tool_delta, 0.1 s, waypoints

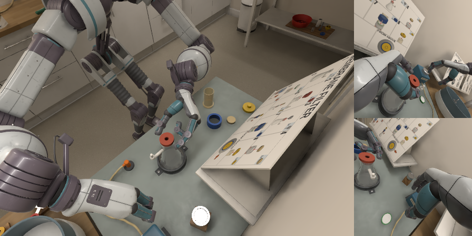R -170 521 110, 0 100 0, 98 0 -19, 69, tips 21 13 153, 30 103 155, 6 103 155. L -74 526 314, -63 31 -72, -75 0 66, 37, tips 21 -19 153, 22 -97 155, 9 -54 93. Camera 1525, -7 80 59, 100 9 0

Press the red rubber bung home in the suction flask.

R500500499500500501501t500500500i500500500m500499500 L510501497497489501501t500500500i500500500m500500500
